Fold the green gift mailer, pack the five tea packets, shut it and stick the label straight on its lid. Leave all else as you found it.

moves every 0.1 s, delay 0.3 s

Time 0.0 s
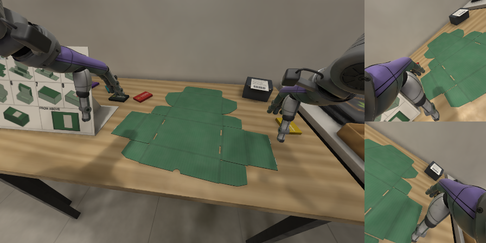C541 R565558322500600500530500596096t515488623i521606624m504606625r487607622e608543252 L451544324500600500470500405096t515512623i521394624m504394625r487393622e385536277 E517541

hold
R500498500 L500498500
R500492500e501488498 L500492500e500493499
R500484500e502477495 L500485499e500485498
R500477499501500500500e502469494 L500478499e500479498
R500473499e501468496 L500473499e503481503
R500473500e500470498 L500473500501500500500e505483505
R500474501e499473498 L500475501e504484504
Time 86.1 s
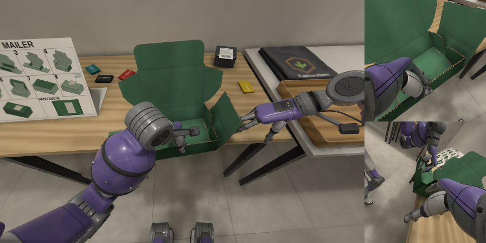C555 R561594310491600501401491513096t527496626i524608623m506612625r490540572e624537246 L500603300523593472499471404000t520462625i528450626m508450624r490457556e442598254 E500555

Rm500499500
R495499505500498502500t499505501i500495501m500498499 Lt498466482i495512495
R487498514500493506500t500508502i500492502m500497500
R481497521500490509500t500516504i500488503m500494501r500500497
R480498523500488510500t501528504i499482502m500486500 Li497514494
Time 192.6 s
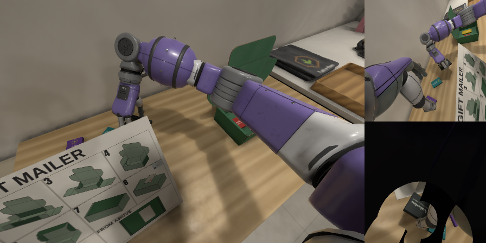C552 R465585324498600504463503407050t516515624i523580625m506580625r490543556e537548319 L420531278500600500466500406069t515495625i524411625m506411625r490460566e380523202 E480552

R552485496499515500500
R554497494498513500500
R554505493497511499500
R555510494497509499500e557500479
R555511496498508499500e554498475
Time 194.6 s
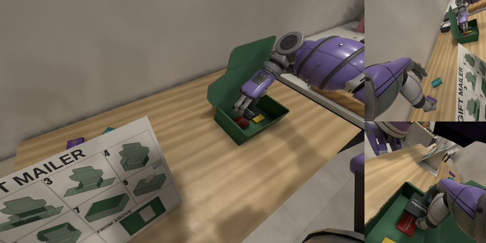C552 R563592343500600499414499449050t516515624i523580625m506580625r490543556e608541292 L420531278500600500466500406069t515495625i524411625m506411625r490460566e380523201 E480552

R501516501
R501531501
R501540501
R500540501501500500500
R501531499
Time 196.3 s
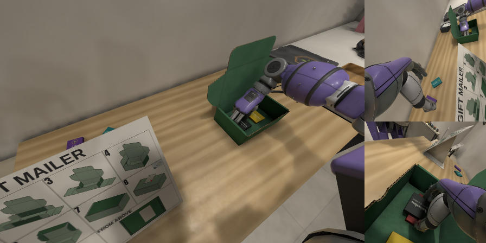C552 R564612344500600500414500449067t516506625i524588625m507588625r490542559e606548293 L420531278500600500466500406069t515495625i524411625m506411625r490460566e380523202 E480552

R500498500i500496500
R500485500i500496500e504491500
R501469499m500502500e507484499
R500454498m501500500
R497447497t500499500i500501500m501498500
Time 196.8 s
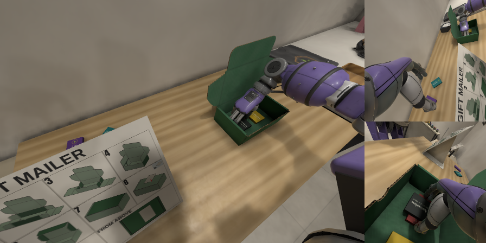C552 R564611344500600500414500449072t515504625i524590625m506592626r490540566e607547293 L420531278500600500466500406069t515495625i524411625m506411625r490460566e380523202 E480552

R484452492
R471460487499501500500t500498500i500502500
R463466482
R462468481499501501500t500498500i500502500m500501500
R463470481500502501500
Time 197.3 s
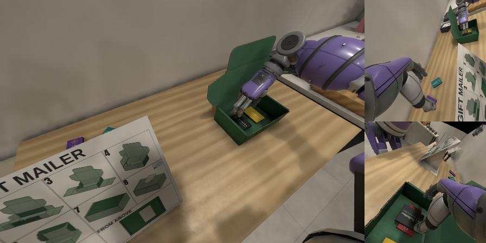C552 R559588341500600501414501449072t515504625i524590625m507591626r490540566e610539292 L420531278500600500466500406069t515495625i524411625m506411625r490460566e380523202 E480552

R463470480500502501500t500498500i500502500m500502500
R463470479499502501500e494495509
R462468479499503501500t500498500i500502500m500503500e491496512
R464468479500503500500t500498500
R465468477500503500500
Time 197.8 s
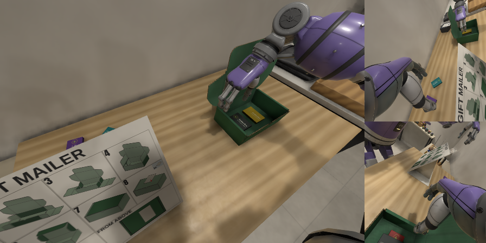C552 R540571331500600500412500452076t515501625i524593626m507592626r490540566e608537294 L420531278500600500466500406069t515495625i524411625m506411625r490460566e380523202 E480552

R465468475500503501500
R465470474499503501500
R465470473499503501500
R466472473499503500500
R466473472500503500500
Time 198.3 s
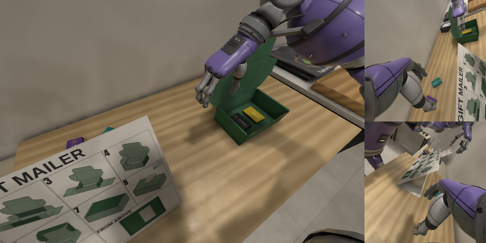C552 R523556320500600501410501456080t515499625i524594626m507595626r490540566e602536301 L420531278500600500466500406069t515495625i524411625m506411625r490460566e380523202 E480552

R465474471500503501500e469487521
R464474470500503501500e468482520
R462476470
R461480469499502500500
R462485470499502500500
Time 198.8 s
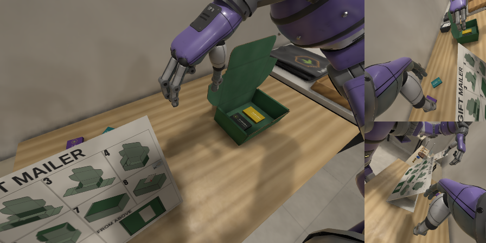C552 R503540304500600500408500462080t515499625i524594626m507595626r490540566e584530314 L420531278500600500466500406069t515495625i524411625m506411625r490460566e380523202 E480552

R476491480500502501500
R491496492
R500500499
hold
hold
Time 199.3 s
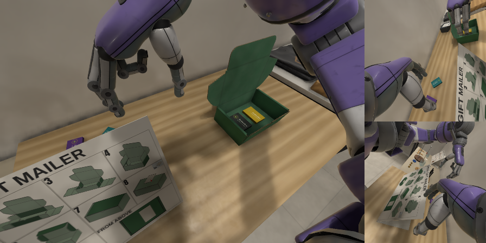C552 R488532291501600500407501464080t515499625i524594626m507595626r490540566e569523320 L420531278500600500466500406069t515495625i524411625m506411625r490460566e380523202 E480552

B499499506
B498496515
B496493527
B495491538
B494489549
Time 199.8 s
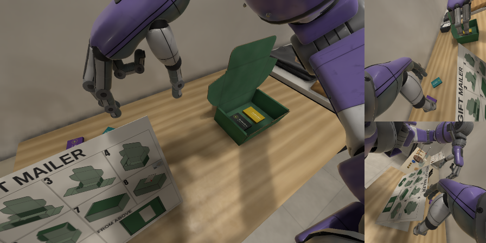C552 R487532291500600500406500465080t515499625i524594626m507595626r490540566e568524321 L420531278500600500466500406069t515495625i524411625m506411625r490460566e381523201 E480552

B493487558
B492485565
B491483571
B491482576
B491480581
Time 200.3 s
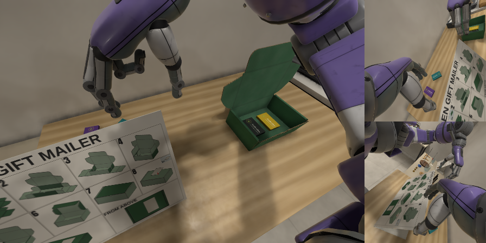C552 R487532291500600500406500465080t515499625i524594626m507595626r490540566e569524320 L420531278500600500466500406069t515495625i524411625m506411625r490460566e380523202 E480552

B491480582
B490480583
B490481582
B491482578
B491483573
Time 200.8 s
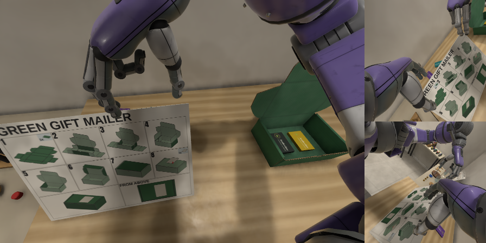C552 R487532291500600500406500465080t515499625i524594626m507595626r490540566e569524320 L420531278500600500466500406069t515495625i524411625m506411625r490460566e380523202 E480552

B492484568
B493486561
B494488550
R499500501 B495490541
B496493530
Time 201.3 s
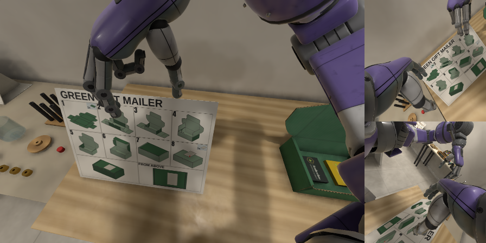C552 R487532291500600500406500465080t515499625i524594626m507595626r490540566e567524322 L420531278500600500466500406069t515495625i524411625m506411625r490460566e381523199 E480552

B497496520
hold
hold
hold
hold
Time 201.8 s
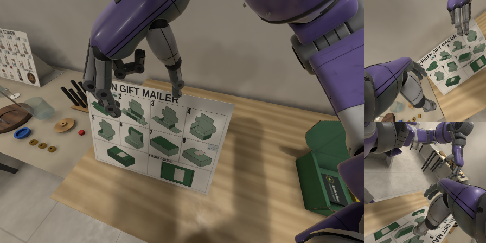C552 R487532291500600500406500465080t515499625i524594626m507595626r490540566e568524320 L420531278500600500466500406069t515495625i524411625m506411625r490460566e380523202 E480552

hold
hold
R510507519500499500500
R520513539
R528514549500499500500
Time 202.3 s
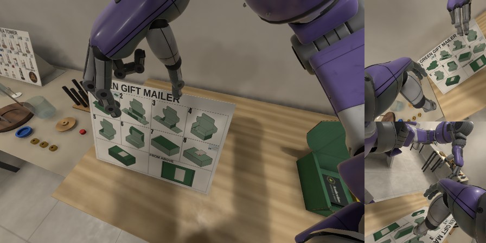C552 R487532291500600500406500465080t515499625i524594626m507595626r490540566e568524320 L420531278500600500466500406069t515495625i524411625m506411625r490460566e380523202 E480552

R529510548500498500500
R529508547
R528509548
R527513549500499499500
R525517548501498499500e509504495
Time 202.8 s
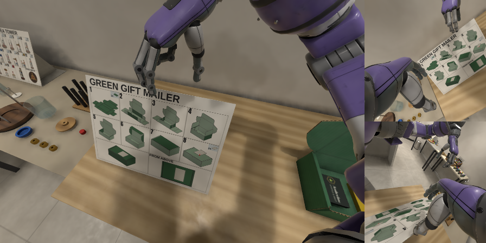C552 R498538311499600499407499462080t515499625i524594626m507595626r490540566e579530317 L420531278500600500466500406069t515495625i524411625m506411625r490460566e380523202 E480552

R522524547501498500500
R519529545
R514535542500498499500
R509538539
R504544534501498499500
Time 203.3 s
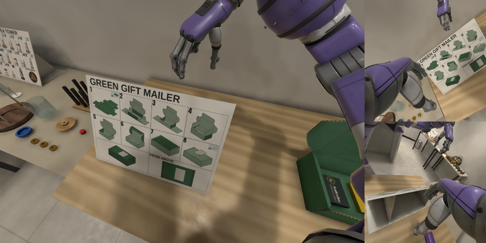C552 R511547336499600499408499460080t515499625i524594626m507595626r490540566e585534313 L420531278500600500466500406069t515495625i524411625m506411625r490460566e380523202 E480552

R502548530
R500551526501498500500
R498553523e487515502
R498554521501498500500
R499552520
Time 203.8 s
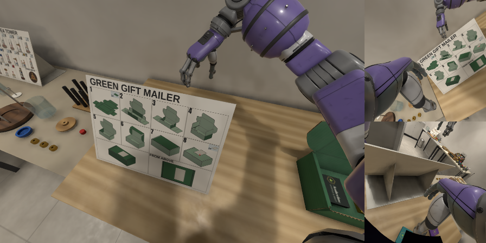C552 R515571355500600499410499457080t515499625i524594626m507595626r490540566e579543315 L420531278500600500466500406069t515495625i524411625m506411625r490460566e380523202 E480552

R504552521501498499500
R509547521501498499500
R508529513501498500500
R503510505501499500500
hold
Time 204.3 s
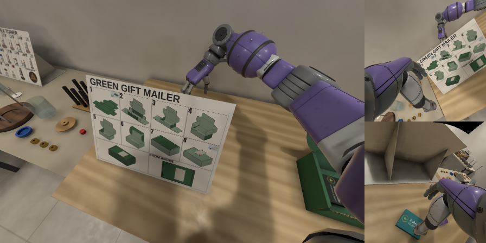C552 R516596365500600499411500454080t515499625i524594626m507595626r490540566e571549316 L420531278500600500466500406069t515495625i524411625m506411625r490460566e380523202 E480552

hold
hold
hold
R498516500500505500500
R496531501500509500500
R497536501500507500500
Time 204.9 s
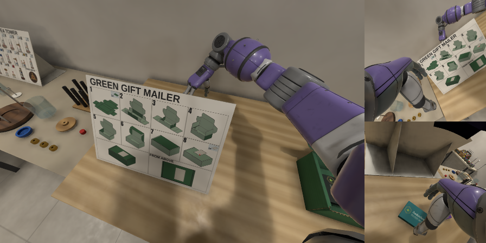C552 R518601368500600500412500453080t515499625i524594626m507595626r490540566e567551317 L420531278500600500466500406069t515495625i524411625m506411625r490460566e380523202 E480552

R500526502500503500500
R501518500
R500510500
R500505500
hold
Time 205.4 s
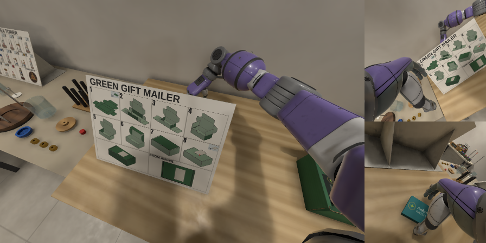C552 R517614368500600499408500461080t515499625i524594626m507595626r490540566e565556315 L420531278500600500466500406069t515495625i524411625m506411625r490460566e380523202 E480552

hold
Rt500502500i500498500m499498500
Rt500507500i500492500m500492500
Rt500511500i500489500m500488500
Rt500511500i500489500m500488500
Rt500510500i500489500m500488500
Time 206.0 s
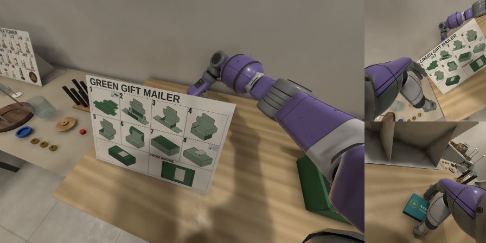C552 R517615368500600500408500461079t515500625i524593626m507594625r490540566e565557315 L420531278500600500466500406069t515495625i524411625m506411625r490460566e380523202 E480552

Rt500510500i500494500m500489500
Rt500508500i500499500m500495500
Rt500501500i500498500m500499500
Rt501509499i499494499m499496499r500500498
Rt501517498i499489499m499491498r500500497
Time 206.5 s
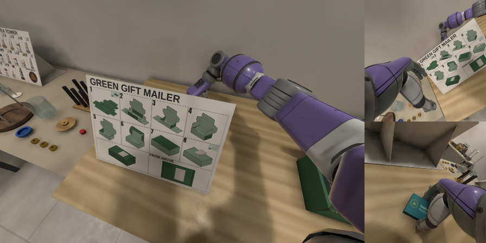C552 R517615368500600500408500461053t515512625i524580626m507580625r490540566e565557315 L420531278500600500466500406069t515495625i524411625m506411625r490460566e380523202 E480552

R501500500t502521496i499488498m499489497
R500494500t502523496i499487498m500489497r500500497
R500484500m500489498r500500497
R500467500e512486502
R500457499r500501497e514482503
R500468499
hold
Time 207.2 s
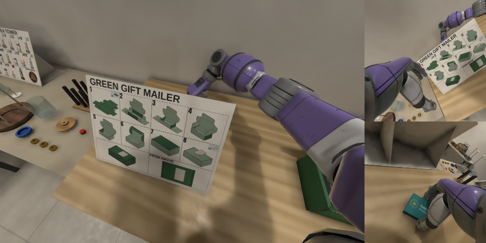C552 R517613368500600500408500461050t515513624i523578625m506578625r490541562e566556315 L420531278500600500466500406069t515495625i524411625m506411625r490460566e380523202 E480552

Rt501522496r500501497
hold
R499497498
R494481488
R489465477
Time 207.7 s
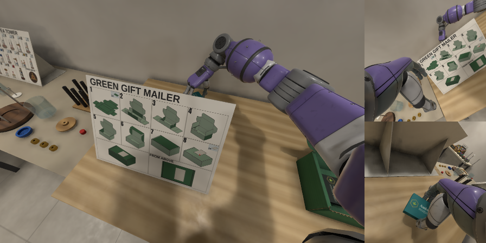C552 R517601368500600500408500461050t515513624i523578625m506578625r490542558e570551316 L420531278500600500466500406069t515495625i524411625m506411625r490460566e380523202 E480552

R488455471
R489451471
R492451474499501501500e514484499
R493448476e512481500
R495448478
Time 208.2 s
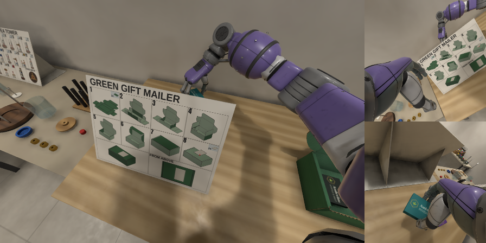C552 R513586359501600500408501461050t515513624i524578625m506578625r490542556e578548314 L420531278500600500466500406069t515495625i524411625m506411625r490460566e380523202 E480552

R496448478
R497449478
R498449475499500500500
R495454470
R491458464e501482502
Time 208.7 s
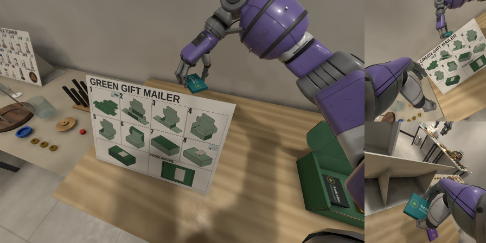C552 R510562348500600500408500462050t515513624i524578625m506578625r490542556e581540314 L420531278500600500466500406069t515495625i524411625m506411625r490460566e380523202 E480552

R485468459
R480475454499501500500
R476483451
R475489451500501500500
R473492449
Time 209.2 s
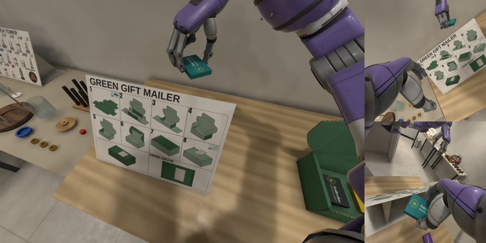C552 R506539330500600500407500462050t515513624i524578625m506578625r490542556e582531315 L420531278500600500466500406069t515495625i524411625m506411625r490460566e380523202 E480552

R473492450500501501500
R474493449499502501500
R478494452e478484506
R486496469e486489504
R495499489
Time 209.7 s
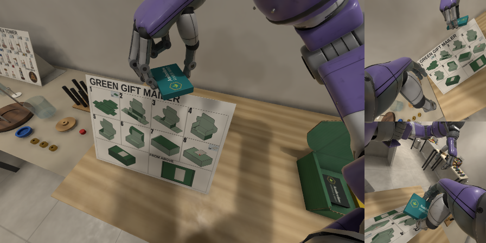C552 R493533305500600500407500464050t515513624i524578625m506578625r490542556e574527319 L420531278500600500466500406069t515495625i524411625m506411625r490460566e380523202 E480552

hold
hold
R500499501500500500500
hold
B500500497
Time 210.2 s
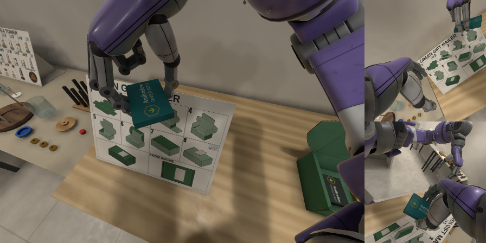C552 R487532291500600500406500465050t515513624i524578625m506578625r490542556e568523320 L420531278500600500466500406069t515495625i524411625m506411625r490460566e380523202 E480552

B499499490
B498497479
B497495467
B496493455
B495492446
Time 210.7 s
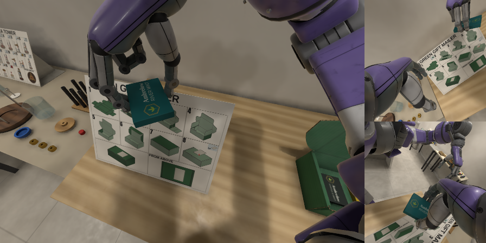C552 R487531291500600500406500465050t515513624i524578625m506578625r490542556e568523320 L420531278500600500466500406069t515495625i524411625m506411625r490460566e380523202 E480552

B494492437
Rt500522496m500489497r500501499 B493491429
B493490424
B492489421
B492489419
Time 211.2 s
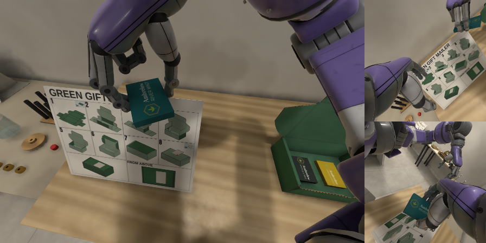C552 R487531291500600500406500465050t515513624i524578625m506578625r490542556e572523319 L420531278500600500466500406069t515495625i524411625m506411625r490460566e381523205 E480552

B492488418
B493489420
B492489421
B493490426
B493491432
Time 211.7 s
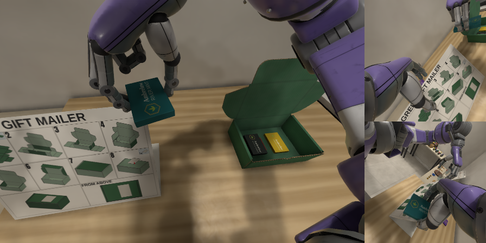C552 R487531291500600500406500465050t513513624i524578625m507578625r490543555e572523319 L420531278500600500466500406069t515495625i524411625m506411625r490460566e381523206 E480552

B494492440
Rt503523496 B495493449
B497494460
B498496471
B499498483
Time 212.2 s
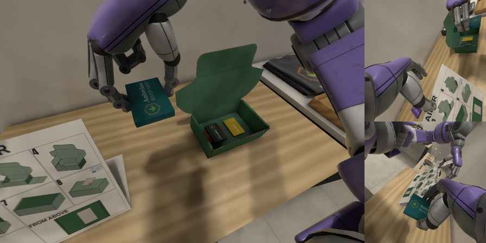C552 R487531291500600500406500465050t513513624i524578625m507578625r490543555e570523319 L420531278500600500466500406069t515495625i524411625m506411625r490460566e380523204 E480552

hold
hold
hold
hold
R513514513500498500500
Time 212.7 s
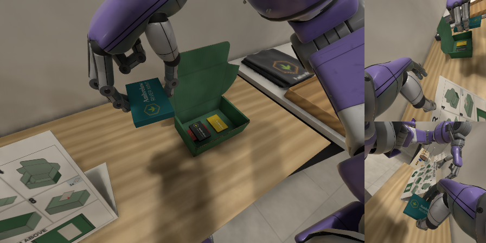C552 R487531291500600500406500465050t514513624i524578625m507578625r490543555e568523321 L420531278500600500466500406069t515495625i524411625m506411625r490460566e380523202 E480552

R526528526500497500500
R533536533500497500500
R532537534500497500500
R531536535500497500500
R530534535500497499500
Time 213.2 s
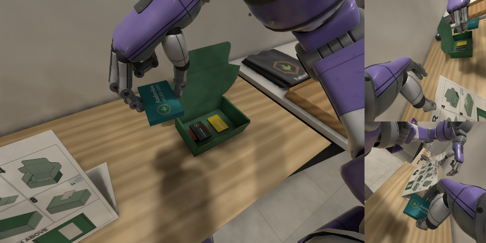C552 R492537296500600500407500463050t515513624i524578625m507578625r490543555e575528319 L420531278500600500466500406069t515495625i524411625m506411625r490460566e380523202 E480552

R530535535
R528534533501498499500e523507483
R529534532501497500500
R531535532501497500500
R533536531500497500500
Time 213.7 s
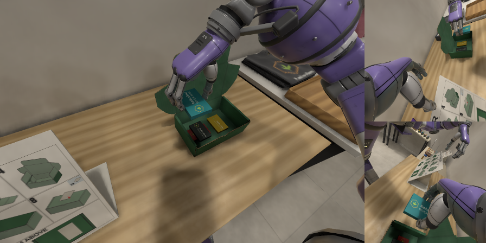C552 R508555314500600499409499459050t515513624i524578625m507578625r490543555e592539308 L420531278500600500466500406069t515495625i524411625m506411625r490460566e380523202 E480552

R534536530500498499500
R532535527501498499500
R532536527501498499500
R531538527501498500500
R529538525501498500500
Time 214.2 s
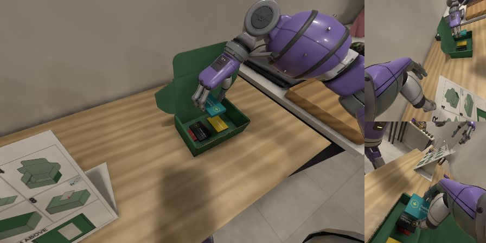C552 R524574331500600499411499454050t515513624i524578625m507578625r490543555e600543301 L420531278500600500466500406069t515495625i524411625m506411625r490460566e380523202 E480552

R518525515
R506509506
hold
hold
hold
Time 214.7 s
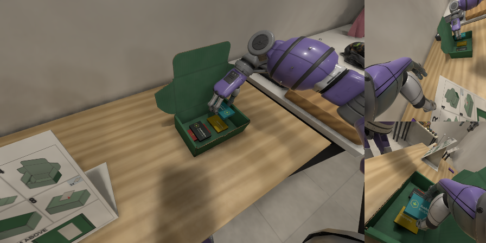C552 R539592343499600500412499452050t515513624i524578625m507578625r490543555e601547299 L420531278500600500466500406069t515495625i524411625m506411625r490460566e380523202 E480552

hold
R501516499
R501532499e499507498
R501543499e497511498
R501540501e495513499
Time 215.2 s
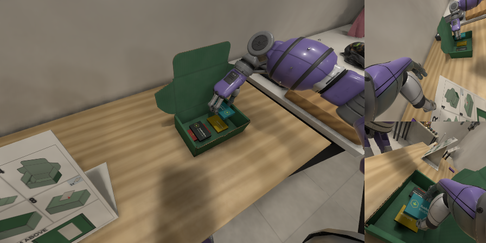C552 R539592343500600500412500452050t515513624i524578625m507578625r490543555e601547299 L420531278500600500466500406069t515495625i524411625m506411625r490460566e380523202 E480552

R501530500e495511500
R500517500t501517498i499491499m500492498e497506500
R500508500t500506500i500497500m500497500
Rt500499500i500501500m500501500
Rt500499500i500501500m500501500
